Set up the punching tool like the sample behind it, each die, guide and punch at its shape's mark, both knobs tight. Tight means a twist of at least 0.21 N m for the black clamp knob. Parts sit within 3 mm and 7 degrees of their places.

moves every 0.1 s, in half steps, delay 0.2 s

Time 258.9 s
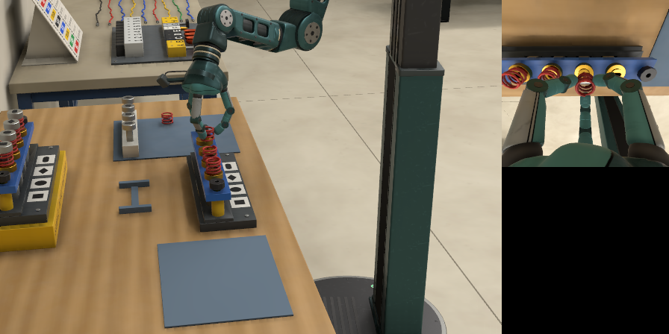C524 R473663678501600501536499593029t500477651i519511651m480511651e527620736

R500504500
hold
hold
hold
hold
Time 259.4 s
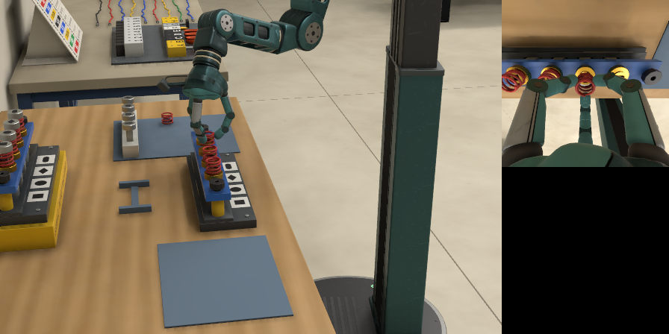C524 R473664678500600500536500593029t500477651i519511651m480511651e528620736

hold
R497502500
R497504500497500500500
R497506500
R501508502
R501508502
R500508500
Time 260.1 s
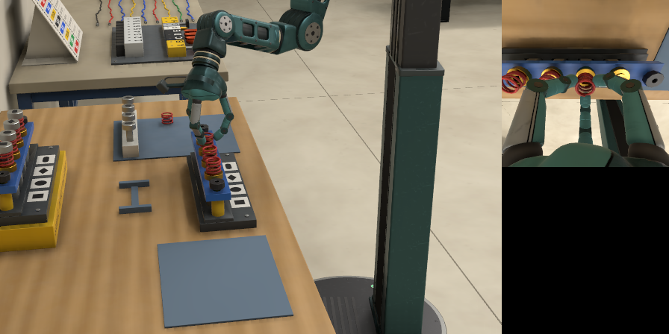C524 R472665677500600499536501593029t500477651i519511651m480511651e528620737

R500508500
R500506500
hold
hold
R500500500t500503499i496498498m504497498
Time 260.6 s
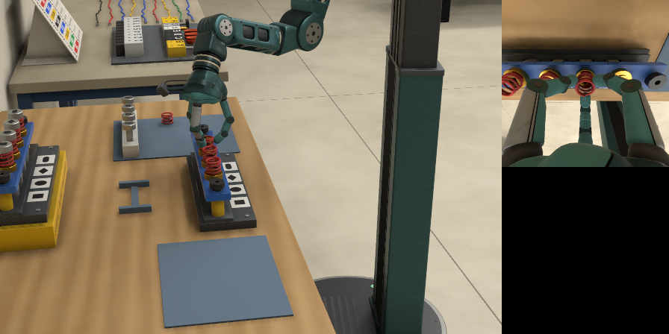C524 R473666678500600499536501593029t500477651i520511651m480512651e528620737

Rt500501500i499500500m501500500
R500498500t500499500i501500500m499500500
R500494500t500498500i501501500m499501500
R500476500t500498500i502501500m498501500
R497454505t500497500i502501500m498501500
R489440533t500493500i507504500m493504500
R477440569t500493501i507504501m493504501
R468458601503500500500t500494501
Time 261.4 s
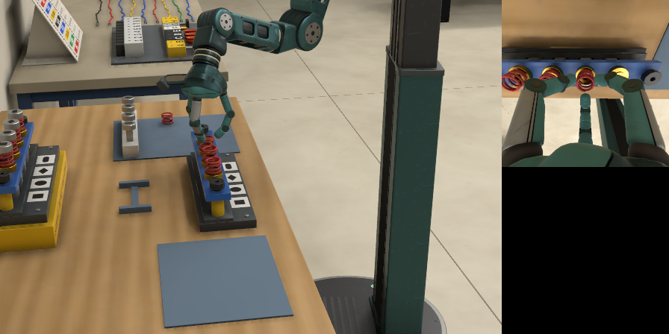C524 R472660678500600499536501593036t500473652i522513651m477513652e527620737

R462480619i503502501
R458494627
R457500628
R458500627
R460500626
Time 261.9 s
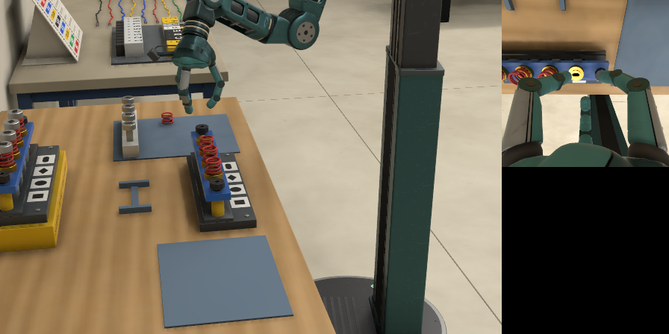C524 R464653702500600500536500593050t500466653i529517652m471517652e526621745

R460500626
R458500627
R458500627
R458500627
R458500627
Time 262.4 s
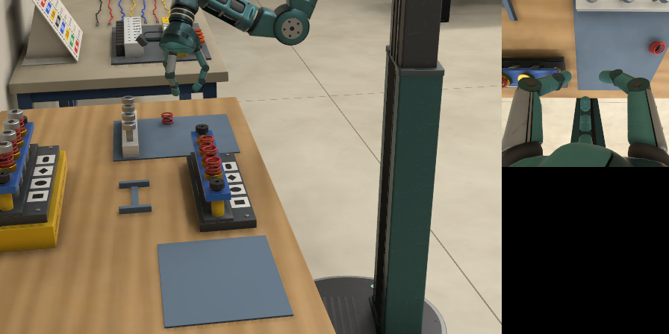C524 R454653735500600500536501593051t500466653i529517653m471517652e521620756

R457502626
R459506624
R462518619
R469550597
R478584566
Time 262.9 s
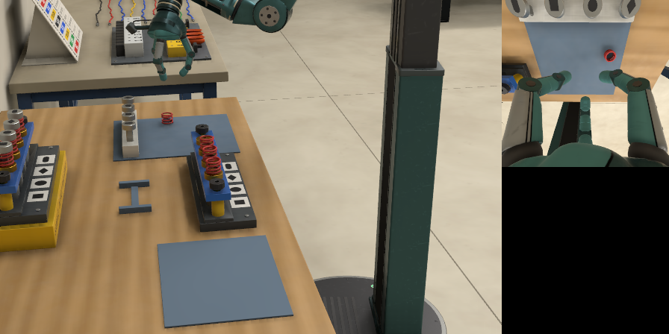C524 R442654770500600500536500593051t500466653i529517653m471517652e509613771

R490606532
R496608508
R502590499
R500562497
R499534498
